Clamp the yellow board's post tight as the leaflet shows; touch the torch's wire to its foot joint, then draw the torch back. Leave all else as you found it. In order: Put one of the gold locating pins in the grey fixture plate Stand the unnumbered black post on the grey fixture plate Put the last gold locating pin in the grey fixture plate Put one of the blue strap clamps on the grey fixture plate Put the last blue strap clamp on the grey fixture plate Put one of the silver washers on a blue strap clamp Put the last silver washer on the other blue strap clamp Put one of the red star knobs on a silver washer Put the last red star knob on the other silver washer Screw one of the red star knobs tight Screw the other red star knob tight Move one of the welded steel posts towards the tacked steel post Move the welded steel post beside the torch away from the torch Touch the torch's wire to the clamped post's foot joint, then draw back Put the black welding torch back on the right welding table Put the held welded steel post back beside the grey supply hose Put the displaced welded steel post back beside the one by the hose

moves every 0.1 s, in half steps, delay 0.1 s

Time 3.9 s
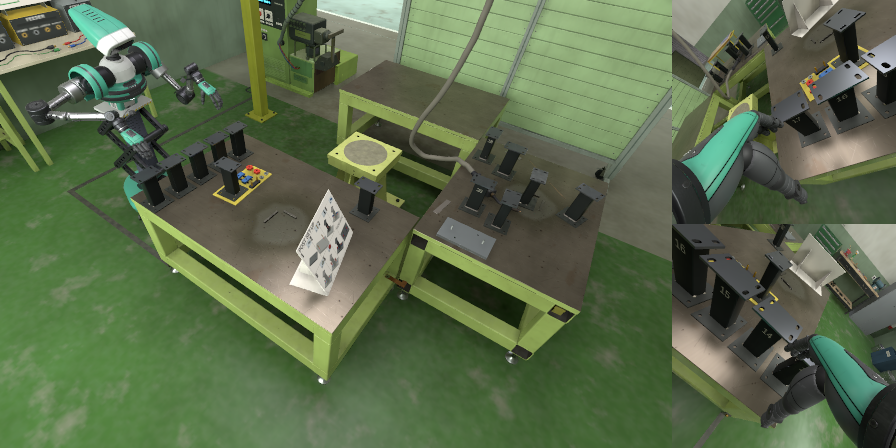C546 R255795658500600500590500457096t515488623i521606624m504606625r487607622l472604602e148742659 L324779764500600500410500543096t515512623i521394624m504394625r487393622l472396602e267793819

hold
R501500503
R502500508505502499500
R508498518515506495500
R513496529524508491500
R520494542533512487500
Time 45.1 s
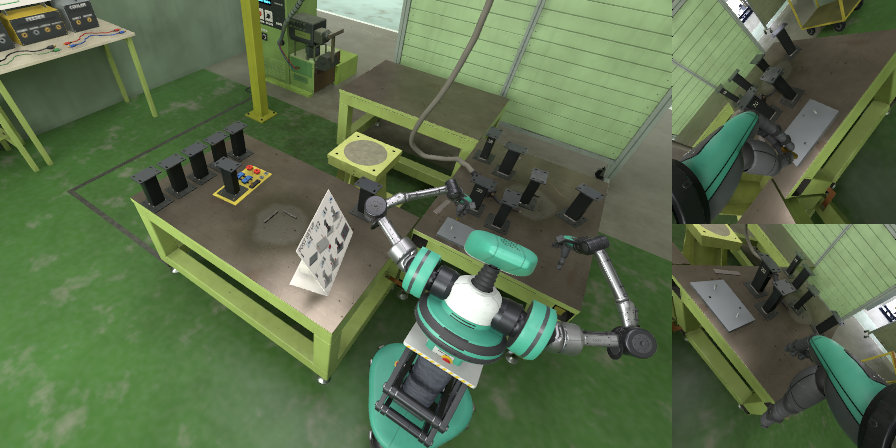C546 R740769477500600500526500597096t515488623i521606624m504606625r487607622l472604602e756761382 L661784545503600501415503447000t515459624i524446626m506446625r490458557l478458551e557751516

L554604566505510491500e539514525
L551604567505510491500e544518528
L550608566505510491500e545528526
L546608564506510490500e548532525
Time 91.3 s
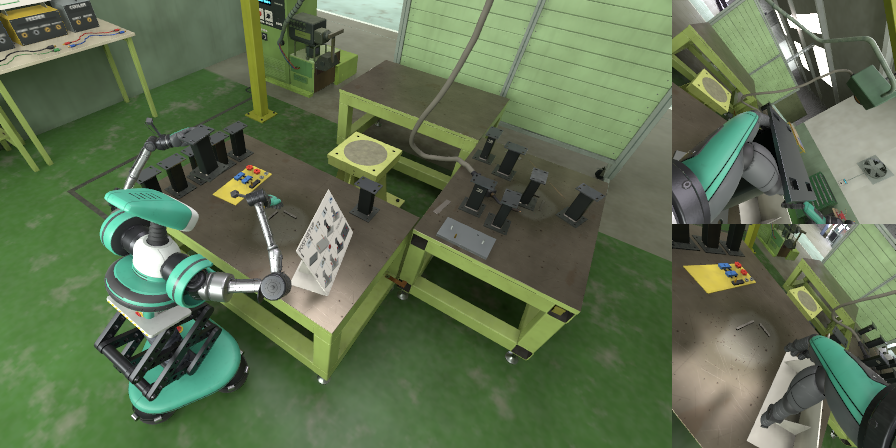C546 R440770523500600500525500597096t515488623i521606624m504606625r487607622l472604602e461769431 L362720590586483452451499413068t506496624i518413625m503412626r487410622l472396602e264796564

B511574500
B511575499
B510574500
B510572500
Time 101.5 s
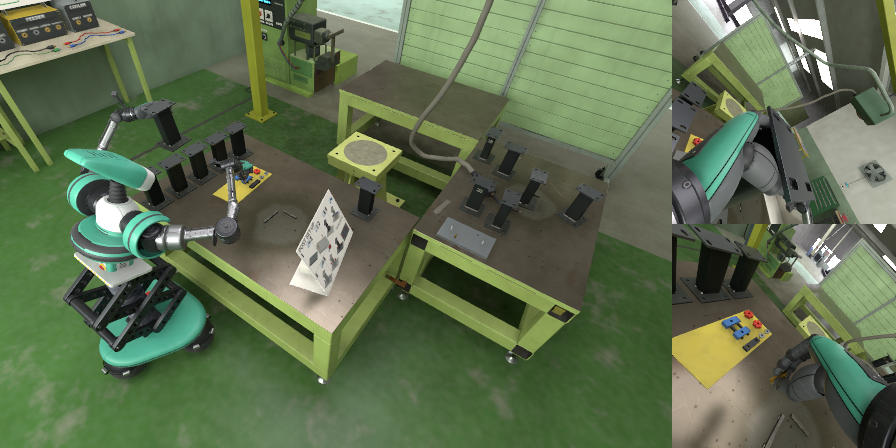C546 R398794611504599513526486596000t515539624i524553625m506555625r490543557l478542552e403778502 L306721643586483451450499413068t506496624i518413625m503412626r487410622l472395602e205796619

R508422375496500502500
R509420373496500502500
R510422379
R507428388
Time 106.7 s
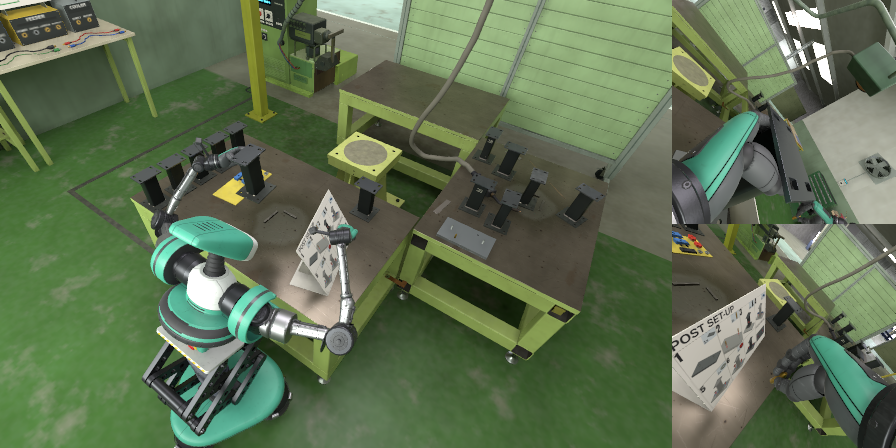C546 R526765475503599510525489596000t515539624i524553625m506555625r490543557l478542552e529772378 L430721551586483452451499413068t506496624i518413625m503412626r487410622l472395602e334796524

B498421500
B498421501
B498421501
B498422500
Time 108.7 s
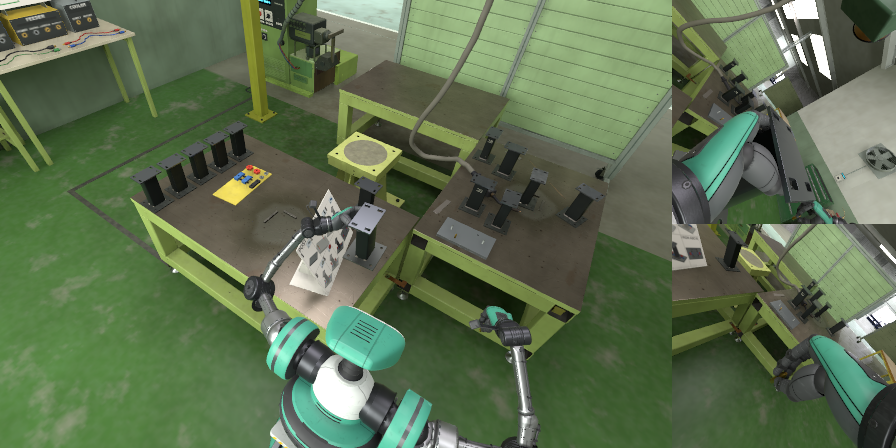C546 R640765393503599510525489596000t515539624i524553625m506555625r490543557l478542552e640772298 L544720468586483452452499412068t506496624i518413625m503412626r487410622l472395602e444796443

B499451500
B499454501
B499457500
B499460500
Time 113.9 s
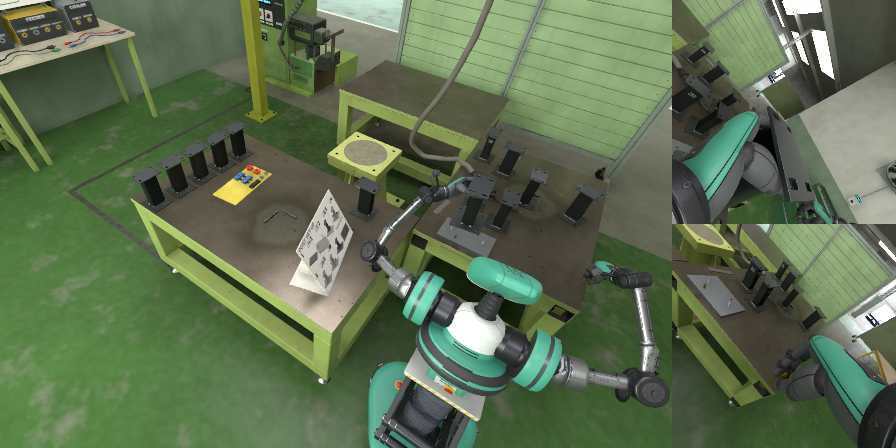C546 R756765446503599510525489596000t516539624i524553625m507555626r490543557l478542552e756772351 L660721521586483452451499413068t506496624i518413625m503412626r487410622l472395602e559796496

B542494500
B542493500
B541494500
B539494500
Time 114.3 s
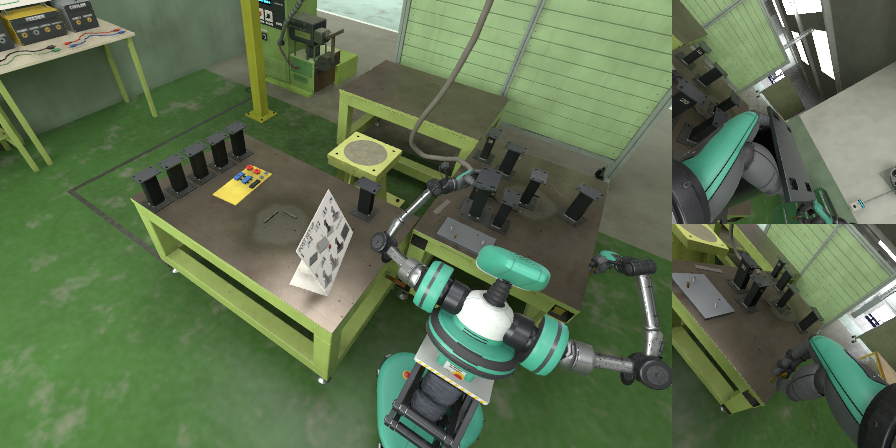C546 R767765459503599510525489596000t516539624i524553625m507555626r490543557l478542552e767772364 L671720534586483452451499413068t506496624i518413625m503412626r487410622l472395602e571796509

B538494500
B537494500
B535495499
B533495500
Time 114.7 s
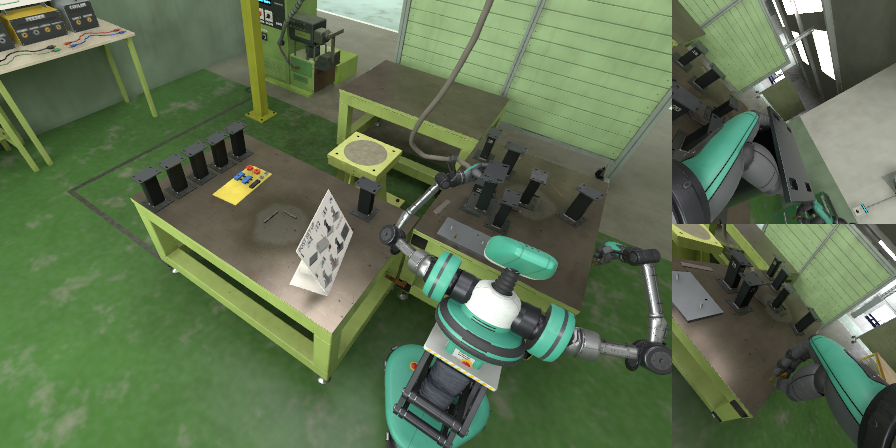C546 R778765470503599510525489596000t516539624i524553625m507555626r490543557l478542552e778772375 L682720546586483452451499413068t506496624i518413625m503412626r487410622l472395602e582796521

B532495500
B531495500
B529496499
Rt499507498m499494497 B527496500
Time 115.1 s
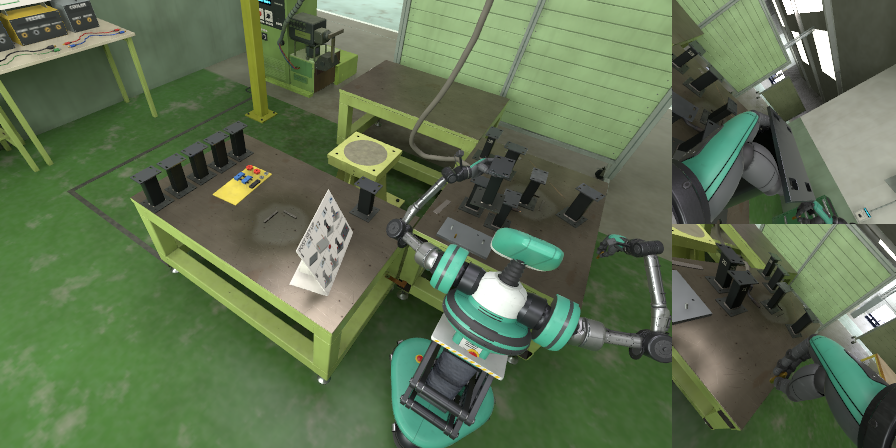C546 R788765481503599510525489596000t516539624i524553625m507555626r490543557l478542552e789772387 L692721556586483452451499413068t506496624i518413625m503412626r487410622l472395602e593796532

B525497500
B523496500
B521497500
B519497500
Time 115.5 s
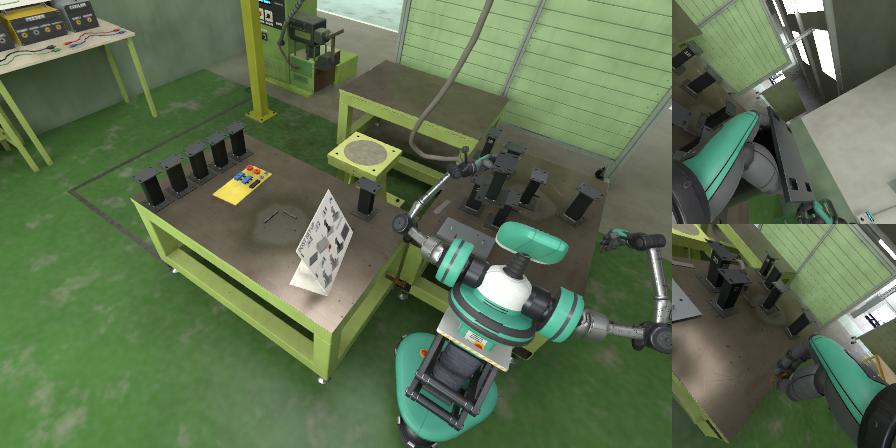C546 R794765487503599510525489596000t515539624i524553625m506554625r490543557l478542552e794772392 L699721563586483452451499413068t506496624i518413625m503412626r487410622l472395602e598796538

B517498500
B515498500
B512498500
B510498500
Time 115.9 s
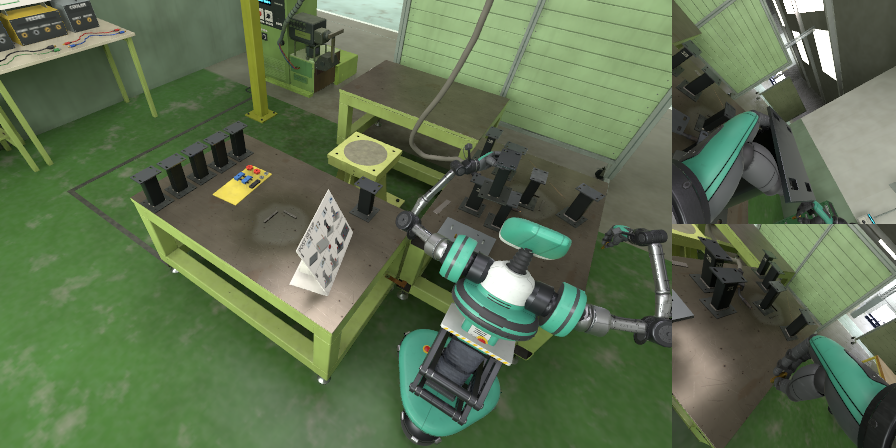C546 R800765493503599510525489596000t515539624i524553625m506554625r490543557l478542552e800772398 L704721569586483452451499413068t506496624i518413625m503412626r487410622l472395602e604796544

B508499500
B506499500
hold
hold
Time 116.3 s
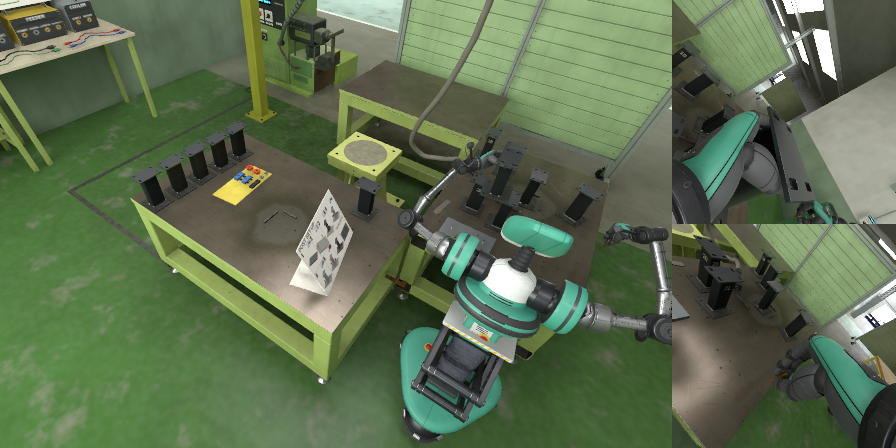C546 R802765495503599510525489596000t515539624i524553625m506554625r490543557l478542552e802772400 L706721571586483452451499413068t506496624i518413625m503412626r487410622l472395602e606796546

hold
hold
hold
hold
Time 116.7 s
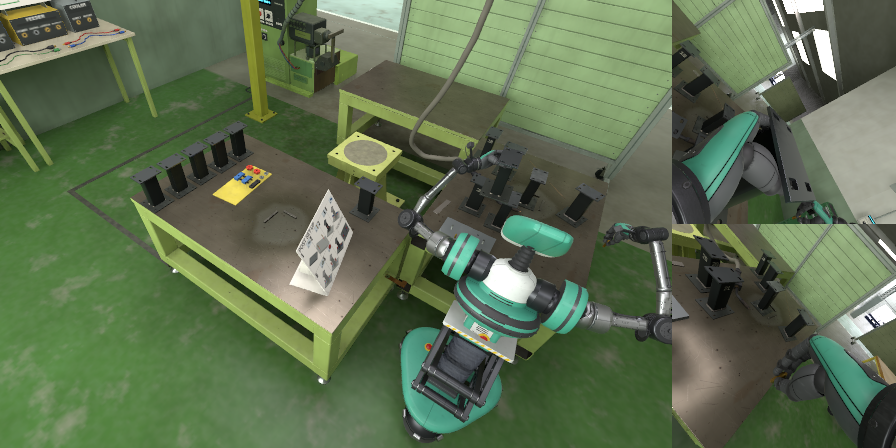C546 R802765495503599510525489596000t515539624i524553625m506554625r490543557l478542552e802772400 L706720570586483452451499413068t506496624i518413625m503412626r487410622l472395602e606796546

R475512515500496500500
R449528535500494500500
R426544559501490498500
R418550570503488499500
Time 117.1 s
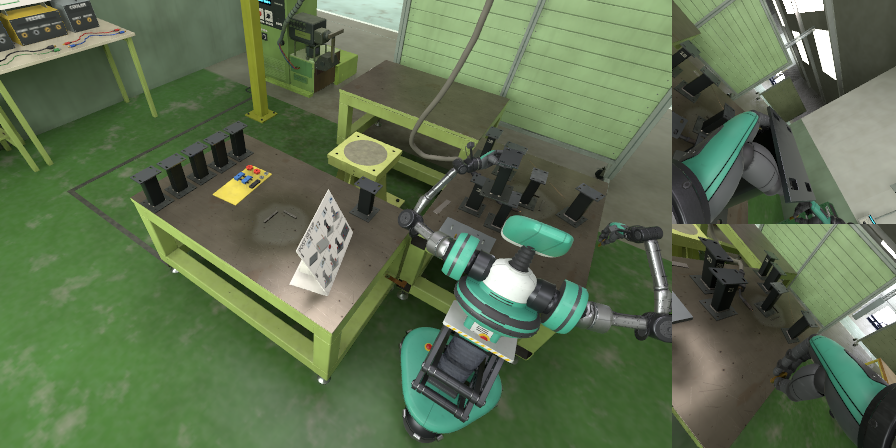C546 R796769500502599510523490597000t515539624i524553625m506554625r490543557l478542552e803773405 L706720570586483452451499413068t506496624i518413625m503412626r487410622l472395602e606796546

R412556576502488501500
R413556574502488501500e510506563
R413556574503488499500
R411552573504488500500
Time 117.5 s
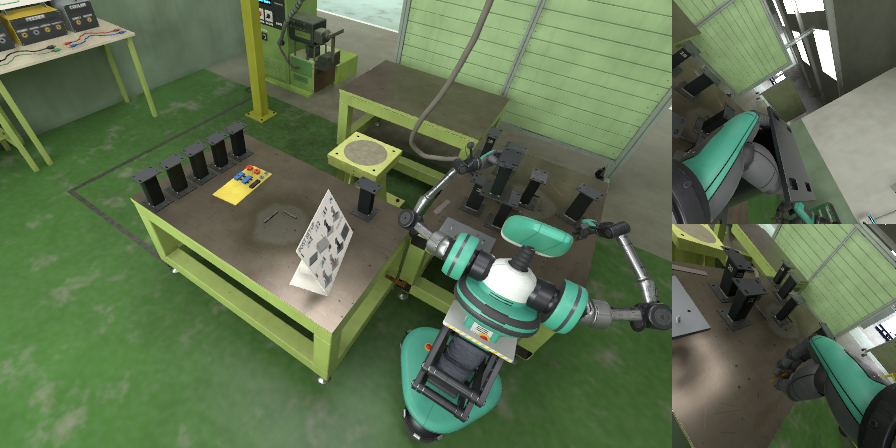C546 R779781516502599511514489598000t515539624i524553625m506554625r490543557l478542552e805774418 L706721571586483452451499413068t506496624i518413625m503412626r487410622l472395602e606796546

R410552572503486499500
R411552573503486499500
R413552574503488499500e486512589
R414552573502488501500e479512587
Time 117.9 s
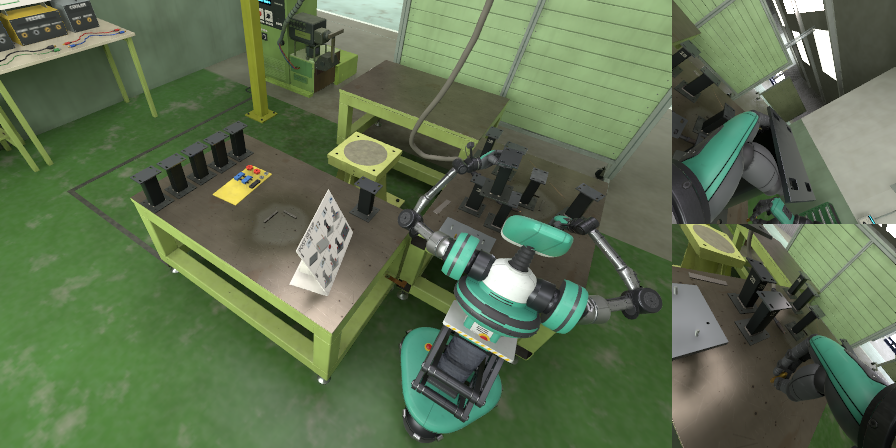C546 R761792532501599512505488599000t515539624i524553625m506554625r490543557l478542552e803777437 L706721571586483452451499413068t506496624i518413625m503412626r487410622l472395602e606796546

R413550574504488500500e473514591
R412552576504488500500e466520591
R411554578503488499500e459522592
R410552580503488499500e451520589 L499488495
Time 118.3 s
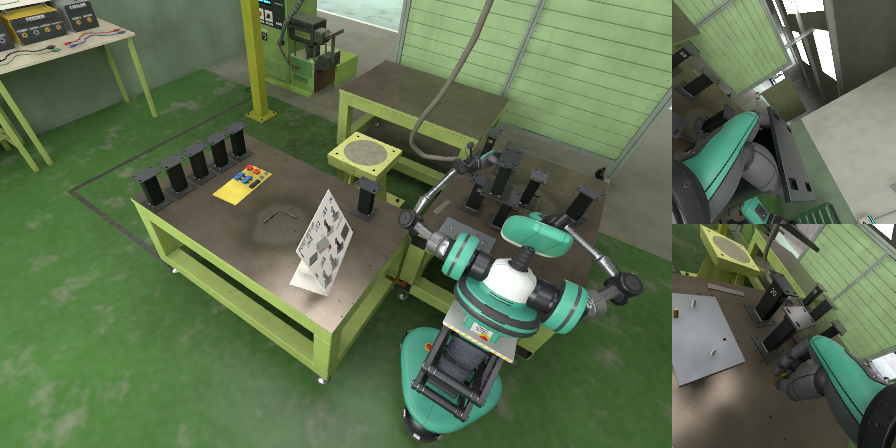C546 R743803547500599512497488599000t515539624i524553625m506554625r490543557l478542552e796780455 L706721571586483452451499413068t506496624i518413625m503412626r487410622l472395602e606796546

R411554578503488499500e444522585
R413556579504488500500e438524579
R416558576504488500500e436524571
R421560568504490500500
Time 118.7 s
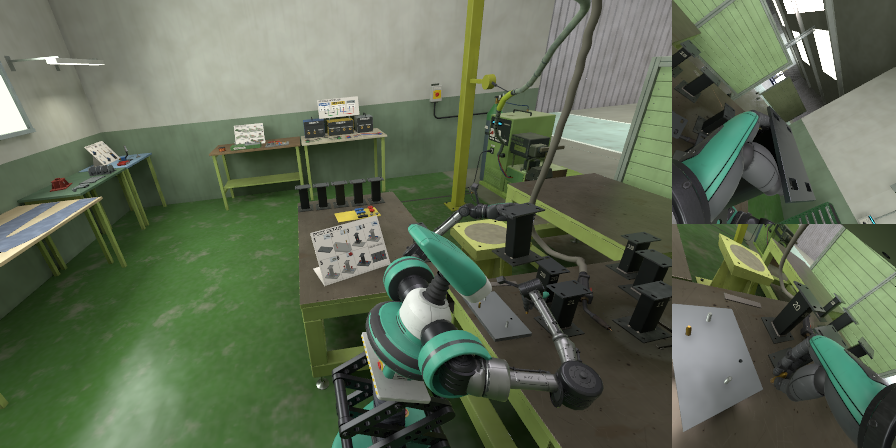C527 R669731498509599509566487574000t515539624i524553625m506554625r490543557l478542552e639702391 L662638520521483404402499478068t506496624i518413625m503412626r487410622l472395602e576714579

R500564578501492497500
R502570552501494497500
R502566525
R499552511
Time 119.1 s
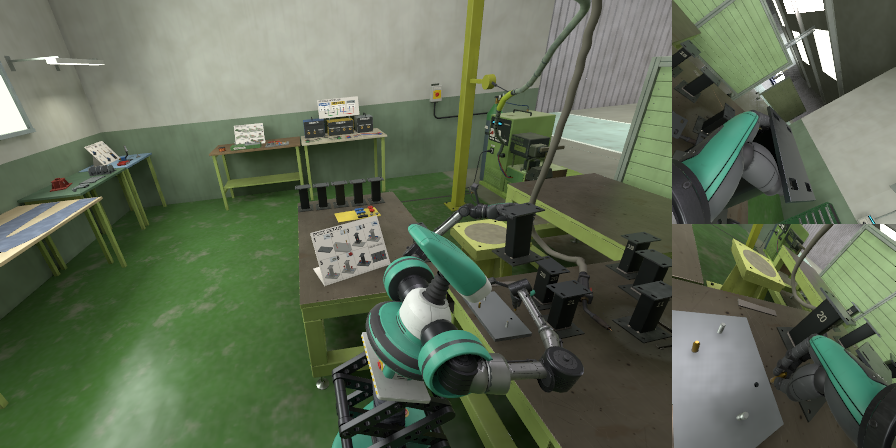C527 R670747516508599510561487578000t515539624i524553625m506554625r490543557l478542552e638709407 L662639520521483404402499479068t506496624i518413625m503412626r487410622l472395602e576714579

R500528500
R499508498t499508497i499496499m500495498
hold
hold
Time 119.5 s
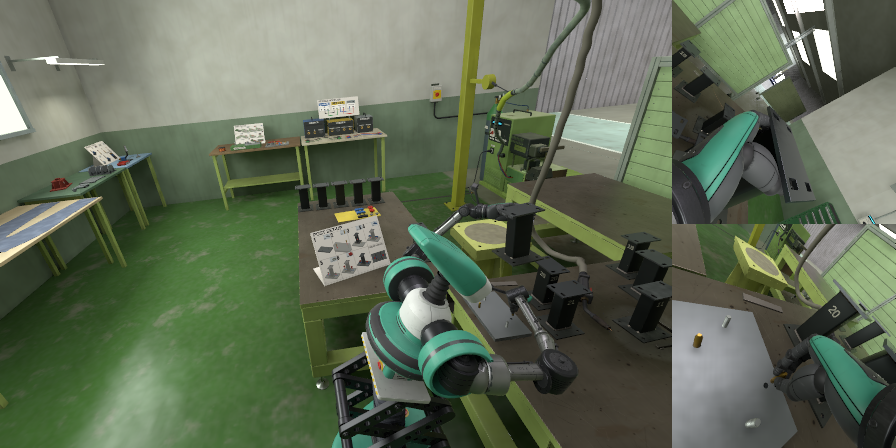C527 R670753517509599511561486578000t515539624i524552625m506554625r490543557l478542552e638712408 L662639520521483404402499479068t506496624i518413625m503412626r487410622l472395602e576714579

hold
hold
R499496498
hold
R499494496
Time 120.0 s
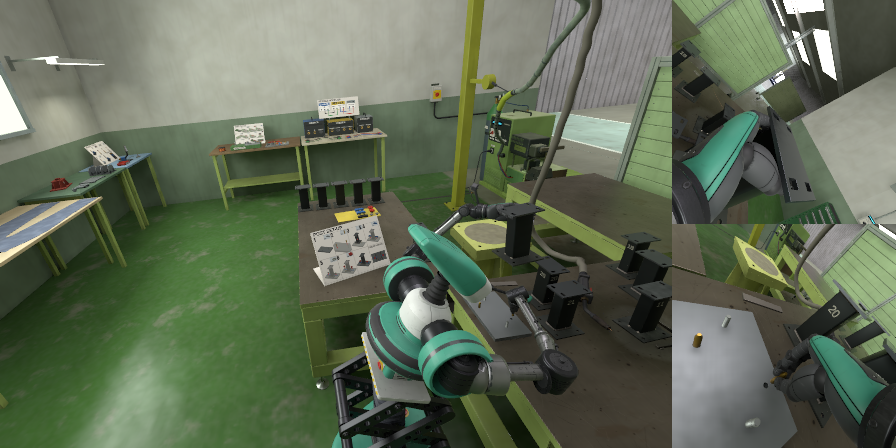C527 R670753517509599511561486578000t515539624i524552626m506555625r490543557l478542552e638712408 L662639520521483404402499479068t506496624i518413625m503412626r487410622l472395602e576714579

R497494497
hold
hold
R494502500500500506500
R491506499500500513500e501498504
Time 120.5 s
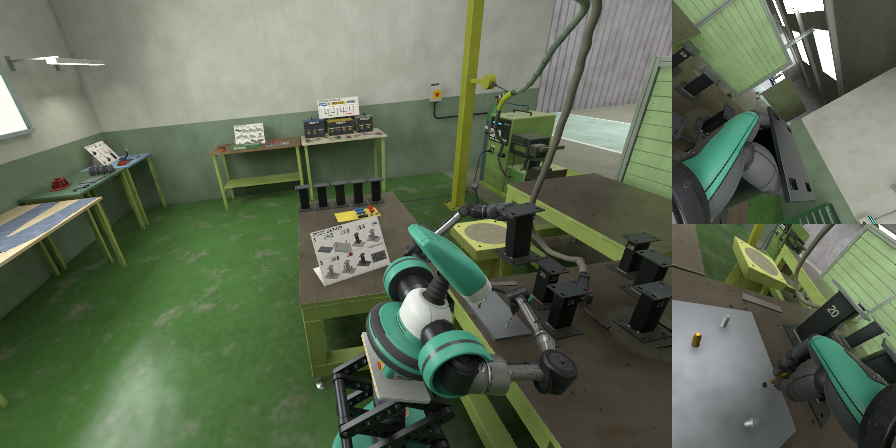C527 R670753516509599511561486578000t515539624i524552626m506555625r490543557l478542552e638712408 L662639520521483404402499479068t506496624i518413625m503412626r487410622l472395602e576714579

R493510498499500511500
R495508497500500506500
R495506497
R497500499500500500500
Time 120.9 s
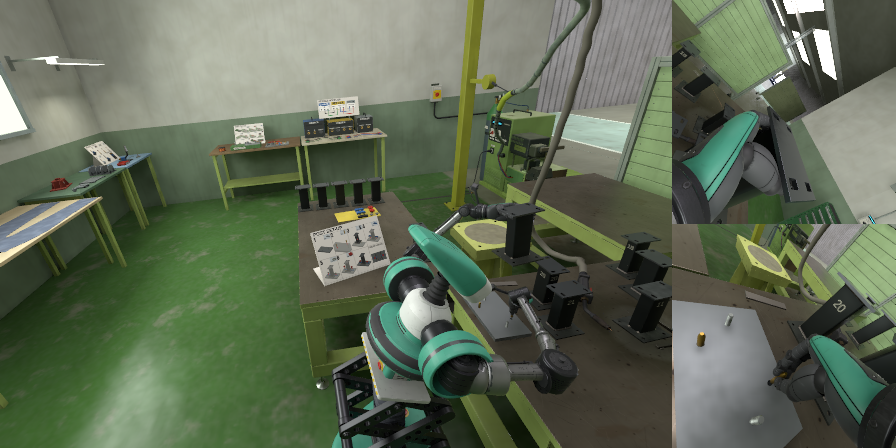C527 R669755516502599510562491578000t515539624i524552626m506555625r490543557l478542552e638712408 L662639520521483404402499479068t506496624i518413625m503412626r487410622l472395602e577714579

hold
hold
hold
R495496497
hold
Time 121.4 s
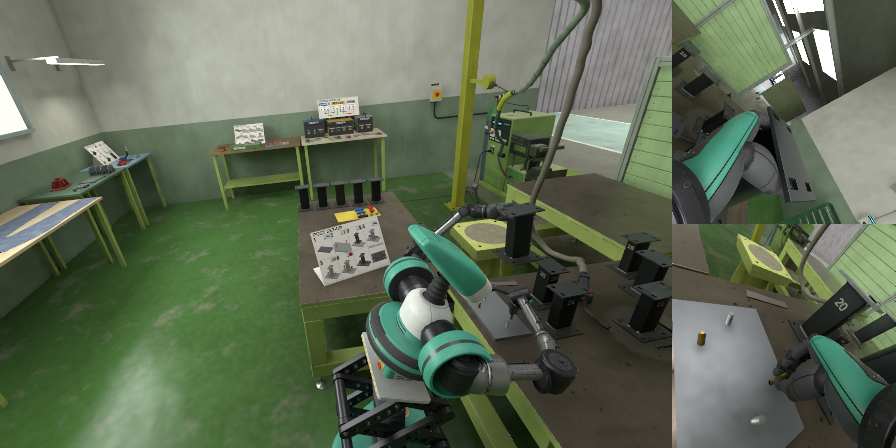C527 R669756516502599510562491578000t515539624i524552626m506555625r490543557l478542552e638712408 L662639520521483404402499479068t506496624i518413625m503412626r487410622l472395602e577714579

R497498497
R497502497
R497506497
R495508497
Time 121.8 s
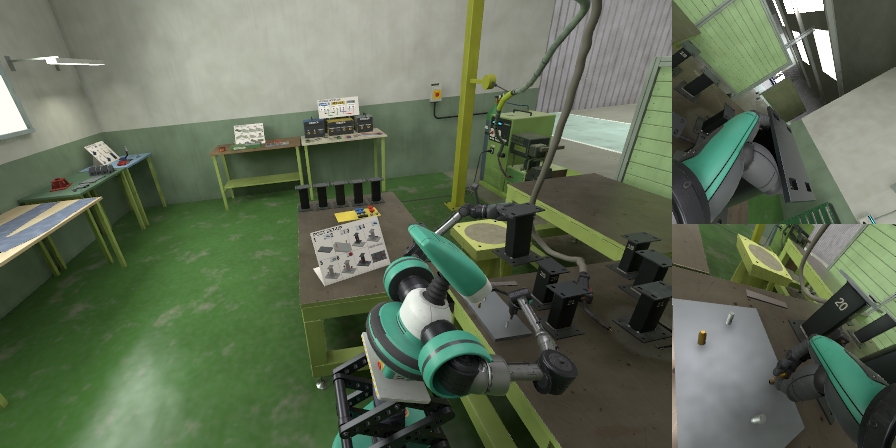C527 R669756516502599510562491578000t515539624i524552626m506555625r490543557l478542552e638712408 L662639520521483404402499479068t506496624i518413625m503412626r487410622l472395602e577714579

R496508499
R497496499 L494490496
hold
hold
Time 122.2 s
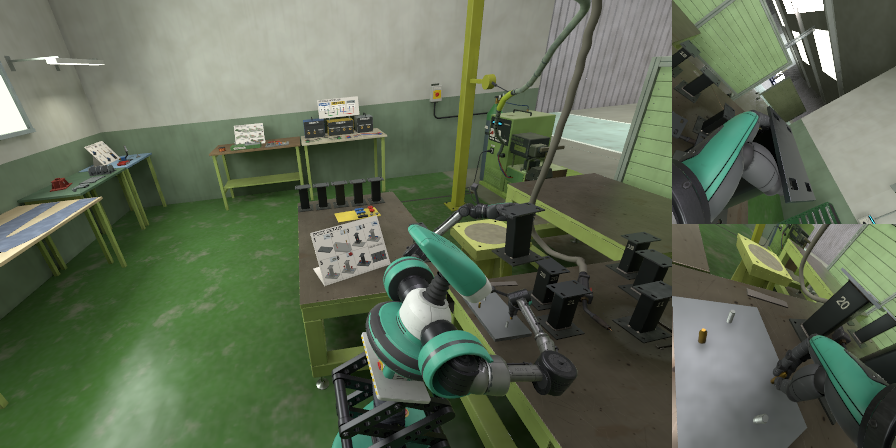C527 R669757516502599510562491578000t515539624i524552626m506555625r490543557l478542552e638713408 L662639520521483404402499479068t506496624i518413625m503412626r487410622l472395602e577714579

hold
hold
hold
hold
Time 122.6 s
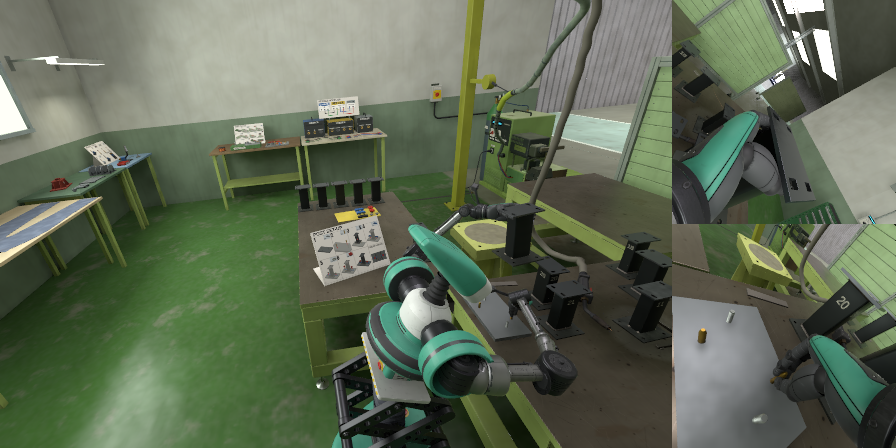C527 R669757516502599510562491578000t515539624i524552626m506555626r490543557l478542552e638713408 L662639520521483404402499479068t506496624i518413625m503412626r487410622l472395602e577714579

R496496499 L495490497
hold
R496498499
hold
R496500499
hold
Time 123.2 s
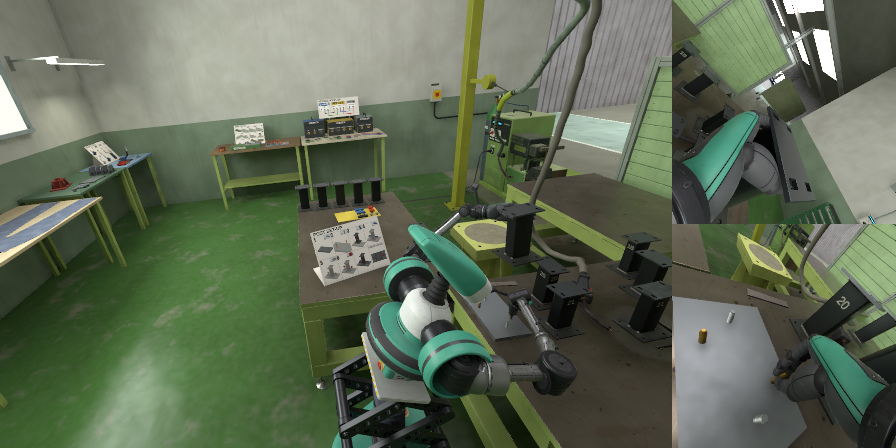C527 R669757516502599510562491578000t515539624i524552626m506555625r490543557l478542552e638713408 L662639520521483404402499479068t506496624i518413625m503412626r487410622l472395602e577714579

R497496499
hold
hold
hold
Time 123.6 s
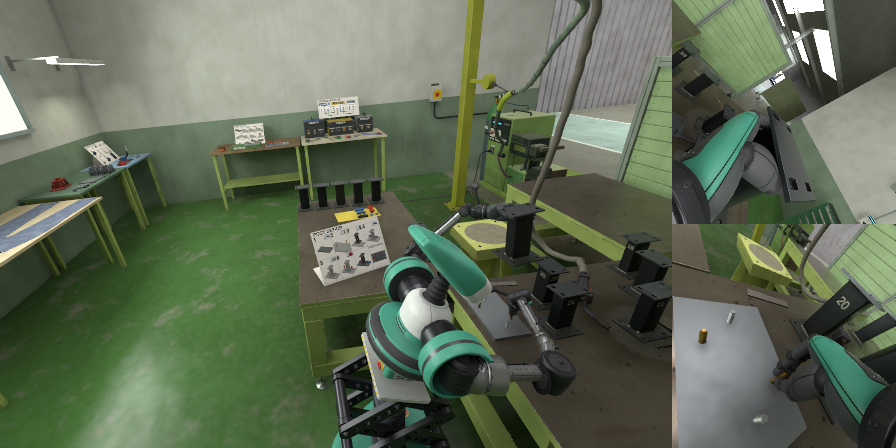C527 R669757516502599510562491578000t515539624i524552625m506555625r490543557l478542552e638713408 L662639520521483404402499479068t506496624i518413625m503412626r487410622l472395602e577714579

hold
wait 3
R497496499
R499496498
hold
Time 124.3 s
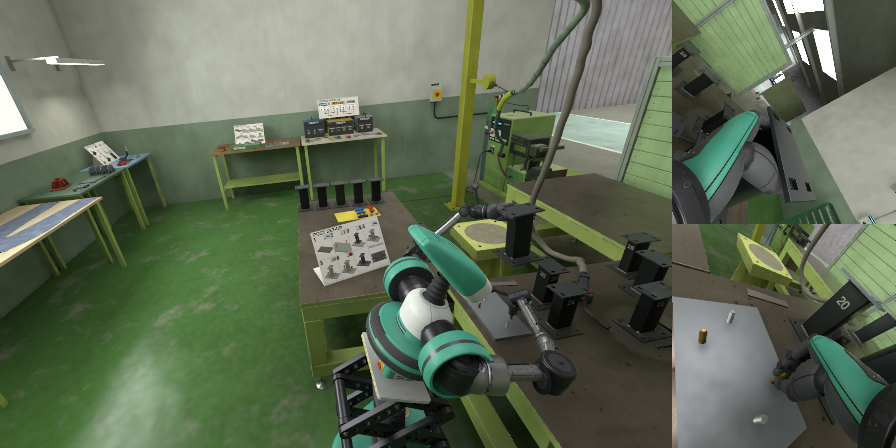C527 R669757516502599510562491578000t515539624i524552625m506555625r490543557l478542552e638713408 L662639520521483404402499479068t506496624i518413625m503412626r487410622l472395602e577714579

hold
R497498499
R497500499
R497502499
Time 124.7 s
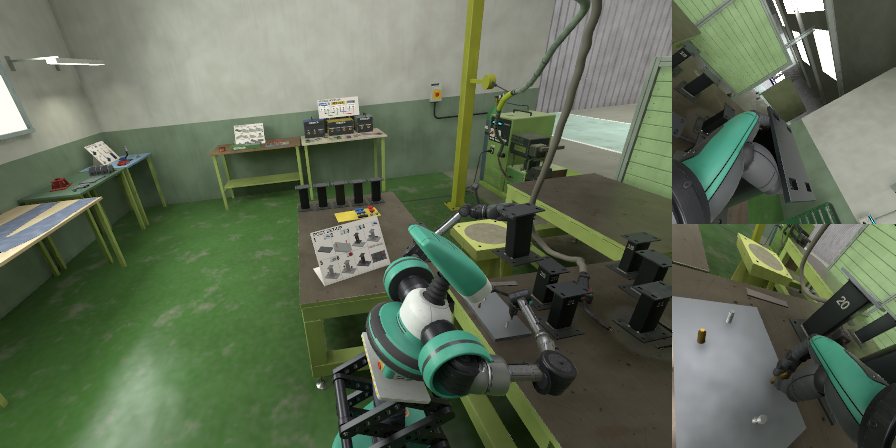C527 R669757516502599510562491578000t515539624i524552626m506555625r490543557l478542552e638713408 L662639520521483404402499479068t506496624i518413625m503412626r487410622l472395602e577714579

R497502499
R497502499
R497504499
R497506499
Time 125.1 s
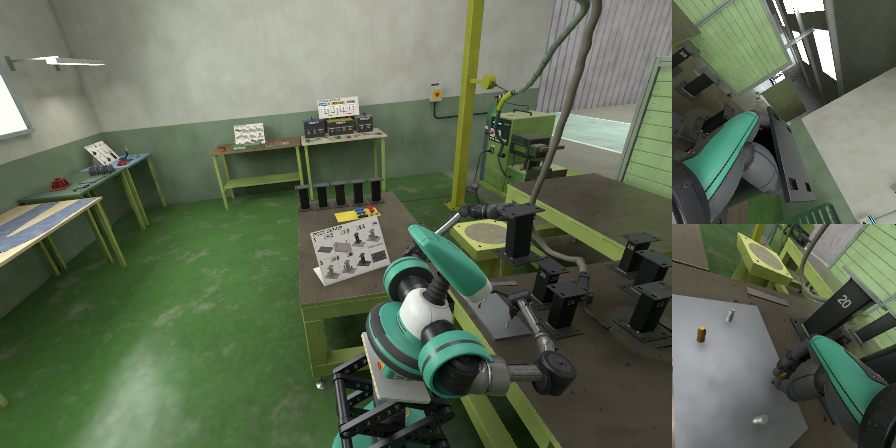C527 R669758516502599510562491578000t515539624i524552626m506555625r490543557l478542552e637714408 L662639520521483404402499479068t506496624i518413625m503412626r487410622l472395602e577714579

R497506497
R497504497
R497502497
hold
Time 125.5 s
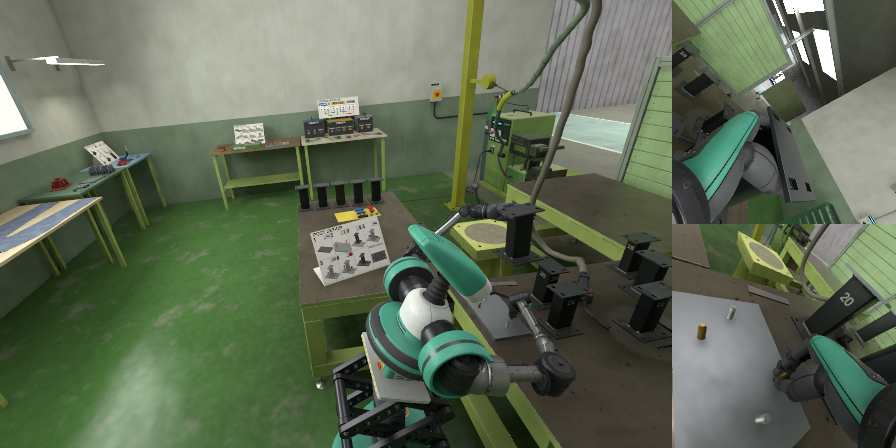C527 R669760516502599510562491578000t515539624i524552626m506555625r490543557l478542552e637715408 L662639520521483404402499479068t506496624i518413625m503412626r487410622l472395602e577714579

hold
Rt499506498m500496498
Rt500502499i499499499m500498499
Rt500499500i500501500m500501500
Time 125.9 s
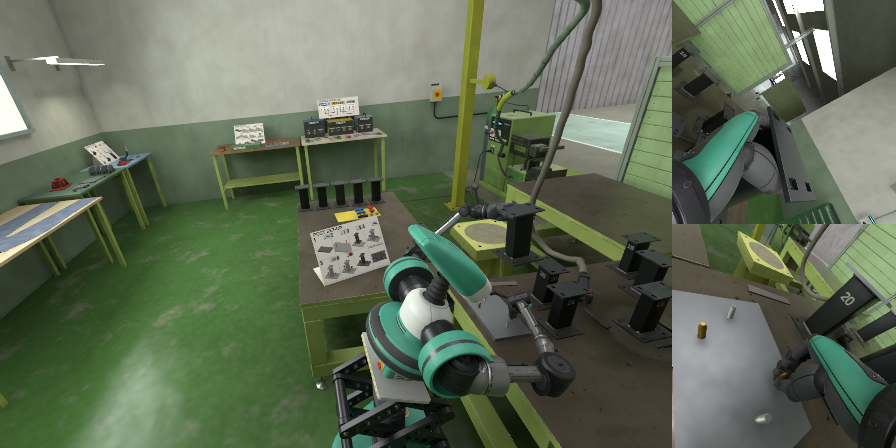C527 R669760516502599510562491578000t515539624i524552625m506555625r490543557l478542552e637715408 L662639520521483404402499479068t506496624i518413625m503412626r487410622l472395602e577714579

Rt500499500
Rt500499500i500502500m500502500
Rt500498500i500502500m500502500
Rt500495500i500505500m500505500
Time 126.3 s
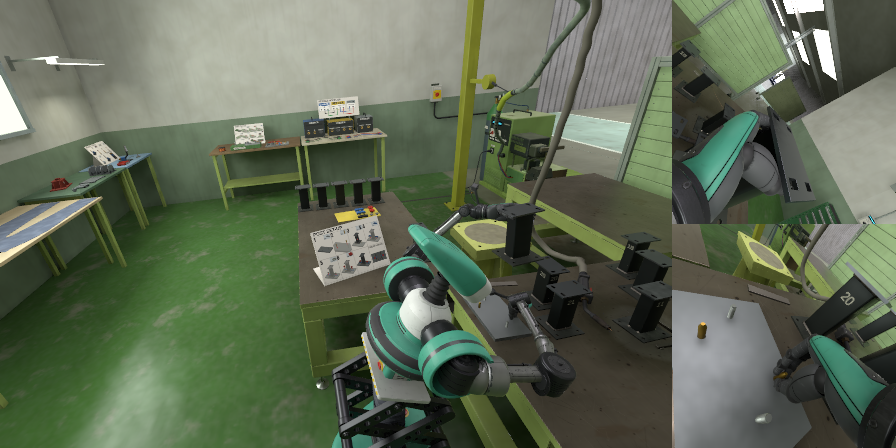C527 R669760516502599510562491578004t515537624i524555626m506557626r490543557l478542552e637715408 L662639520521483404402499479068t506496624i518413625m503412626r487410622l472395602e577714579

Rt500490500i501513500m500510500r500498504l501498503
Rt500493500i500512500m500508500r500499504l500499503
Ri500507500m500504500r500497505l501498506
Ri499501500r500498504
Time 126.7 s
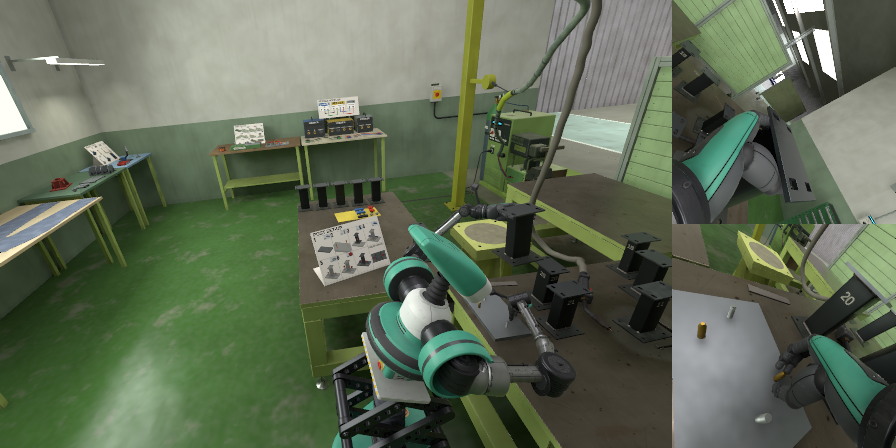C527 R669761516502599510562491578022t515529624i524566626m506566626r490542560l478540554e637715408 L662639520521483404402499479068t506496624i518413625m503412626r487410622l472395602e577714579

Rr500498503l501499504
Rr500500502
Rr500500502
Rl500500501
R496474499r500500502
R495446497r500501501 L495492497
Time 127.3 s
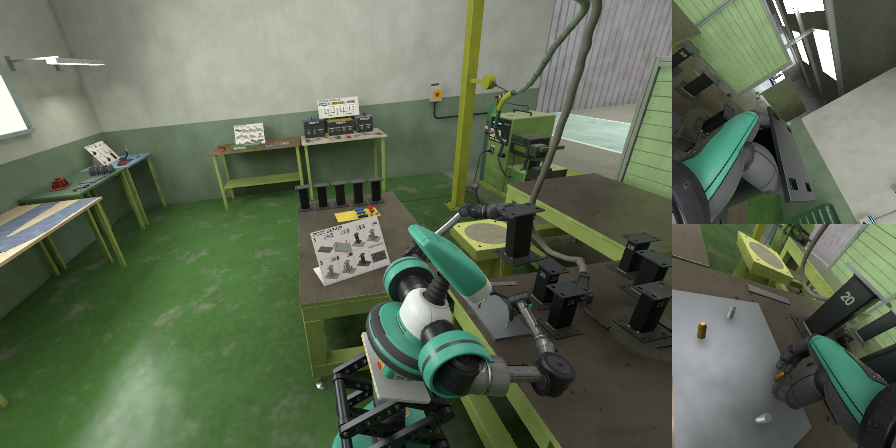C527 R669760516502599510562491578022t515528624i524566625m506565626r490539565l479539559e637714408 L662639520521483404402499479068t506496624i518413625m503412626r487410622l472395602e577714579

R482428472498498501500 L491514499502500499500
R465430440496496501500 L488544502503502501500
R448444408492494501500e505472412 L486574503503504503500
R434460391490492501500e496476398 L485588505503504503500
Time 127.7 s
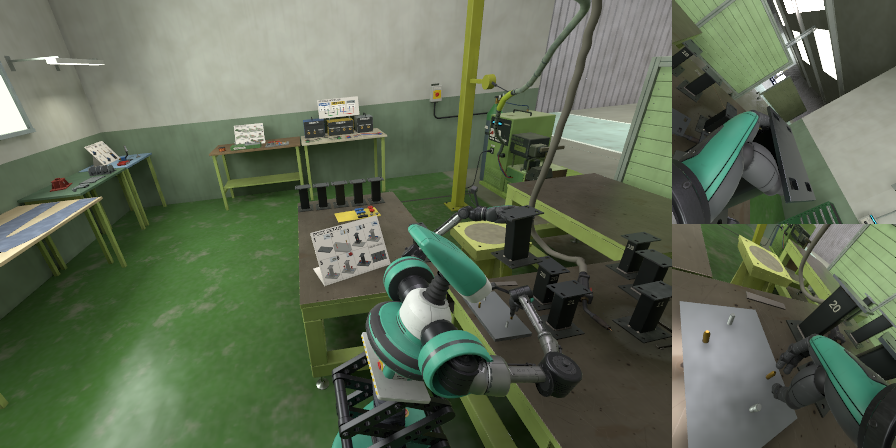C527 R665748509502600509561492579022t515528624i524566625m506565626r490540566l479539560e639709398 L661646521521484404402498479068t506496624i518413625m503412626r487410622l472395602e572719579

R431474386490490501500e489482396 L485598505503506503500
R433478394491490503500e481486405 L484600508503506501500
R446484413491492503500e481488424 L486600509504506501500
R461486433 L487598511505506503500
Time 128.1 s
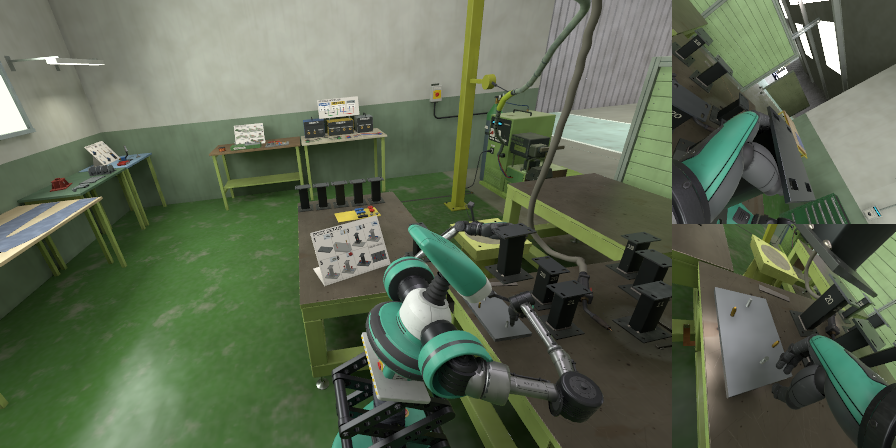C527 R654743490501600504557496582022t515528624i524566625m506565626r490540566l479539560e637707383 L659664522519485403402496482068t506496624i518413625m503412626r487410622l472395602e565730576

R476494459 L486596509
R488496483497498503500 L487590506503506503500
L488578502
L490566501
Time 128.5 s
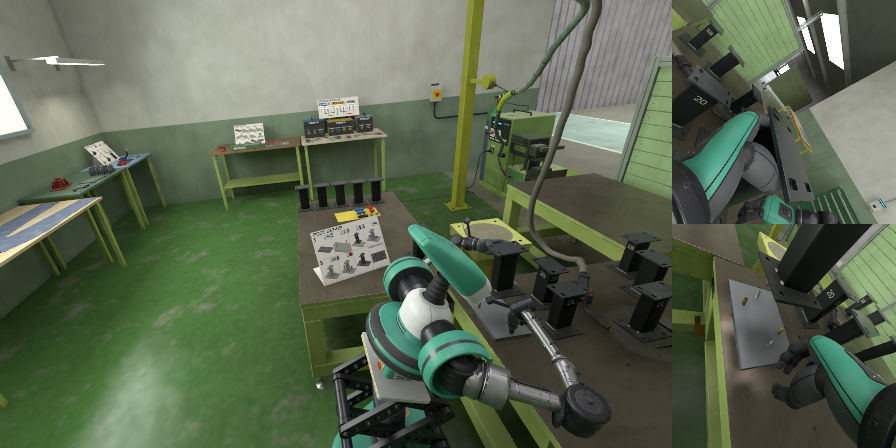C527 R649742480500600501555499583022t515528624i524566625m506565626r490540566l479539560e634706375 L657686525517487402401494484068t506496624i518413625m503412626r487410622l472395602e558744568

L491558499
L494554496
L496550493
L496542493
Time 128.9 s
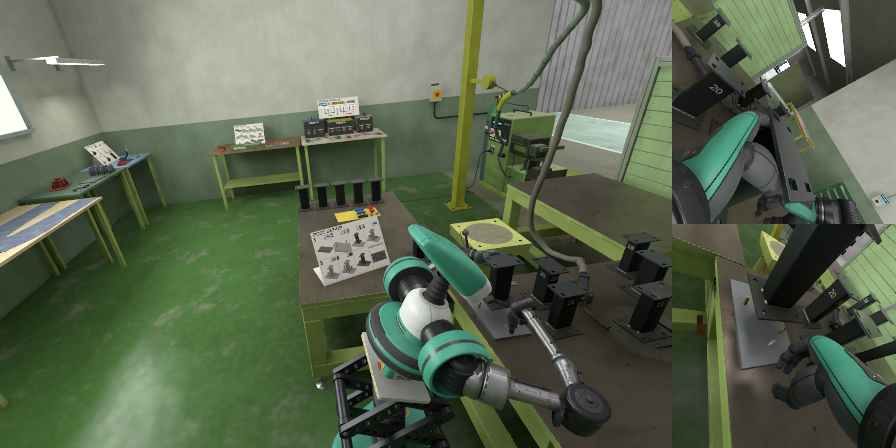C527 R649742481499600500555500584022t515528624i524566625m506565626r490540566l479539560e634705375 L657702526516487402401494485068t506496624i518413625m503412626r487410622l472395602e552752560

L494524496
hold
hold
hold
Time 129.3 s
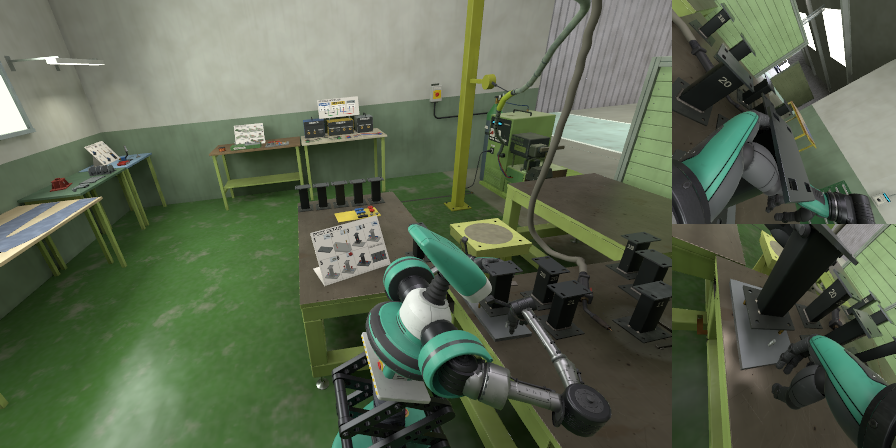C527 R649742481499600500555500584022t515528624i524566625m506565626r490540566l479539560e634705375 L656708526516487402401494485068t506496624i518413625m503412626r487410622l472395602e551754558

hold
L497490497
hold
L499490496
R497498499
hold
